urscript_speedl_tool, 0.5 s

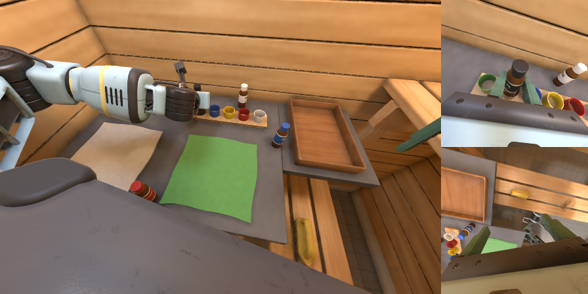R 329 199 86, 0 100 0, 26 0 -97, 110. L -81 333 464, 7 52 85, 100 0 -9, 33. Base. Head 20 54. Camera 1221, 0 81 58, 100 0 0

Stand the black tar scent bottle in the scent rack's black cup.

speedl(in_tool([0.000, 0.000, 0.000, 0.00, 0.00, 0.00]), a=5) # right
rq_move(0) # right
speedl(in_tool([-0.020, 0.000, 0.012, 0.00, 0.00, 0.00]), a=5) # left
rq_move(254) # left
set_base([0.000, 0.000, 0.000])
set_head([0.00, 0.00])
